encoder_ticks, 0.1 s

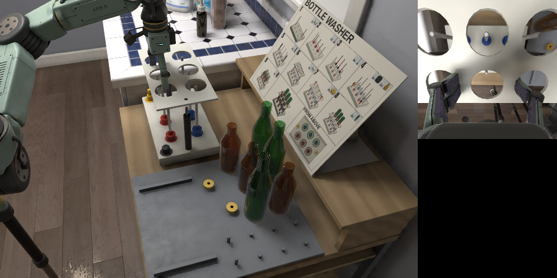R joints -85 107 71 96 -110 -107 -18, 624 271 1018, 0 -1 -100, 2 -100 1, 98. Torso joints 616. Base. Camera 526 -566 1582, 20 68 -70, 96 -27 1
1078,3263,2852,3138,796,835,1846,98,616,0,0,2048

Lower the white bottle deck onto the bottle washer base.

1072,3250,2863,3157,810,851,1841,89,615,0,0,2048
